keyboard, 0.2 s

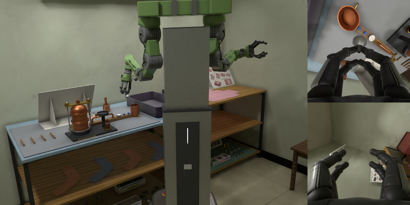R 761 163 1929, 64 -24 -73, -4 94 -35, 57, tips 18 -38 147, 18 35 147, -18 35 147, -18 -35 147. L -247 479 2078, -22 97 -10, -35 -17 -92, 6, tips 18 11 147, 18 -11 147, -18 -7 146, -18 5 146. Base. Camera 1454, -1 26 96, 100 4 0

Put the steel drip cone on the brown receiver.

R> a31 r18 w44 k12 l4 x15 thumb 0 3 0 index 0 -6 -1 middle 0 -6 -1 ring 0 6 -1 L> d48 r20 w18 k1 e6 l3 x6
